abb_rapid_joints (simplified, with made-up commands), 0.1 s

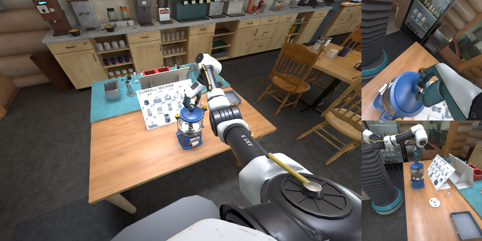R joints 57 22 51 52 -114 -91, 554 -335 323, 1 0 -100, -3 100 0, 23, tips 16 28 124, 24 65 125, 6 66 125, -10 42 56, -22 42 51. Torso joints 458. Base. Head -25 48. Camera 63 -39 838, 61 -28 -74, -42 -91 0
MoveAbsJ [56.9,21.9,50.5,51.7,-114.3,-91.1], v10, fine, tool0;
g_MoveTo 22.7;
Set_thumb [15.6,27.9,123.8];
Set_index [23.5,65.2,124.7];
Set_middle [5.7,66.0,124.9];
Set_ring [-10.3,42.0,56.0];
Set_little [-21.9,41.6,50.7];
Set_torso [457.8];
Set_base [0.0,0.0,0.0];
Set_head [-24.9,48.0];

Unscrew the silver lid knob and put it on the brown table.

MoveAbsJ [57.2,21.6,49.4,51.3,-113.8,-91.5], v50, fine, tool0;
g_MoveTo 7.8;
Set_thumb [14.8,46.1,118.0];
Set_index [22.6,59.0,122.3];
Set_middle [6.3,56.7,121.9];
Set_ring [-10.5,42.2,55.9];
Set_little [-21.2,40.8,51.4];
Set_base [-0.1,0.2,0.0];
Set_head [-24.8,48.1];
